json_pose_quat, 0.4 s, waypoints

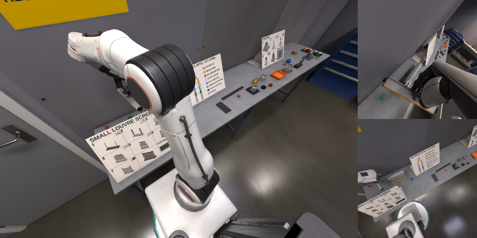R 618 36 298, -1 15 -99, 11 -98 -15, 0, tips 21 58 176, 33 75 178, 9 78 177, -15 61 79, -31 60 72. Base. Head -34 52. Camera 4 115 778, 51 -34 -79, -56 -83 0
{"arm": {"position": [0.618, 0.036, 0.298], "rotation": [0.075, -0.996, -0.056, -0.001], "gripper": 0.000, "thumb": [0.021, 0.058, 0.176], "index": [0.033, 0.075, 0.178], "middle": [0.009, 0.078, 0.177], "ring": [-0.015, 0.061, 0.079], "little": [-0.031, 0.060, 0.072]}, "base": [0.000, 0.000, 0.000], "head": [-0.592, 0.907]}

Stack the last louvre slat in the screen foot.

{"arm": {"position": [0.624, -0.017, 0.306], "rotation": [0.041, -0.962, -0.271, 0.011], "thumb": [0.023, 0.074, 0.170], "index": [0.031, 0.065, 0.174], "middle": [0.008, 0.070, 0.173], "ring": [-0.015, 0.062, 0.079]}}
